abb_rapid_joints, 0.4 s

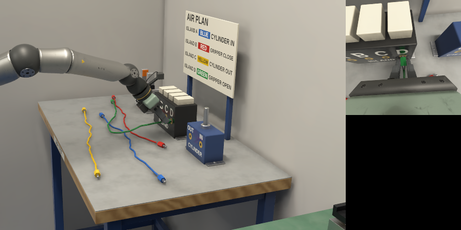R joints 25 62 46 60 -61 37 28, 849 -55 70, 62 -3 -78, -1 -100 3, 16. Torso joints 482. Camera 215 -1572 626, 38 87 -31, 92 -39 3
MoveAbsJ [25.2,62.3,46.5,60.4,-61.3,37.3,27.6], vmax, fine, tool0;
g_MoveTo 16.4;
Set_torso [482.2];

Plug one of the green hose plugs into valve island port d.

MoveAbsJ [24.0,64.1,46.7,56.5,-60.9,38.1,25.8], vmax, fine, tool0;
g_MoveTo 0.2;
